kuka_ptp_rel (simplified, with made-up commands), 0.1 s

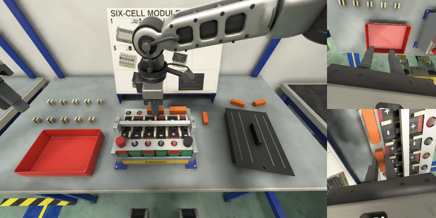R joints 107 9 -106 96 -74 75 -8, 391 25 124, 0 0 -100, -100 -1 0, 17. L joints 120 82 -98 123 -75 106 -147, 318 342 218, 0 0 -100, -17 -99 0, 36. Torso joints 411. Base. Head 0 49. Camera 117 0 432, 66 0 -75, 0 -100 0

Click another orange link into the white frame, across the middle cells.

R: PTP_REL {A1 0.07, A2 -0.13, A3 0.13, A4 -0.25, A5 0.14, A6 0.16, A7 -0.11}
R: GRIP(0.3)
